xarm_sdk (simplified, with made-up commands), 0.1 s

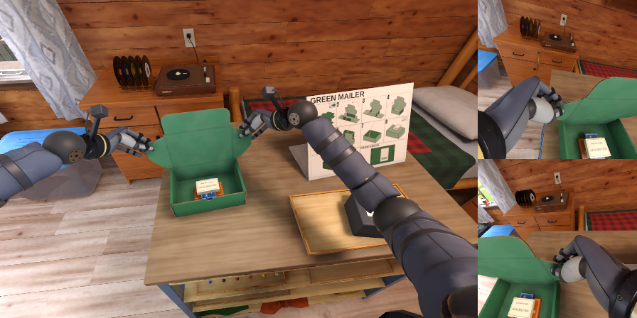R 664 -145 187, 10 71 -70, 98 -20 -7, 0, tips 14 38 124, 21 51 126, 4 54 125, -13 56 122, -29 51 110. L 661 144 186, 10 -71 -69, -97 -21 8, 0, tips 15 -38 124, 21 -51 125, 4 -54 125, -13 -54 122, -27 -50 109. Base. Head -12 46. Camera 129 -17 633, 68 -15 -72, -22 -98 0
right.set_servo_cartesian([663.8, -145.4, 186.7, -174.0, -45.4, 73.9])
right.set_gripper_position(1)
right.move_thumb(14.2, 37.6, 124.3)
right.move_index(21.0, 50.9, 125.7)
right.move_middle(4.2, 54.5, 124.8)
right.move_ring(-12.6, 55.9, 121.5)
right.move_little(-29.1, 51.1, 109.7)
left.set_servo_cartesian([661.4, 144.1, 186.4, 173.4, -45.8, -73.1])
left.set_gripper_position(0)
left.move_thumb(14.8, -38.4, 124.1)
left.move_index(21.2, -51.5, 124.9)
left.move_middle(3.9, -53.8, 125.4)
left.move_ring(-13.3, -54.4, 122.3)
left.move_little(-27.2, -50.3, 109.3)
base.move(0.0, 0.0, 0.0)
head.move(-12.5, 46.0)

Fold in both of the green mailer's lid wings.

right.set_servo_cartesian([662.6, -145.1, 186.6, -174.0, -45.4, 73.1])
right.set_gripper_position(0)
right.move_thumb(16.2, 53.6, 119.3)
right.move_index(20.2, 41.9, 122.8)
right.move_middle(4.2, 52.1, 124.2)
right.move_ring(-12.6, 53.9, 120.5)
right.move_little(-26.9, 49.6, 109.7)
left.set_servo_cartesian([660.9, 142.7, 186.3, 173.4, -45.9, -72.6])
left.move_thumb(16.7, -51.6, 119.7)
left.move_index(20.1, -45.5, 122.8)
left.move_middle(4.0, -48.9, 123.5)
left.move_ring(-12.2, -50.5, 120.3)
left.move_little(-27.0, -50.1, 109.3)
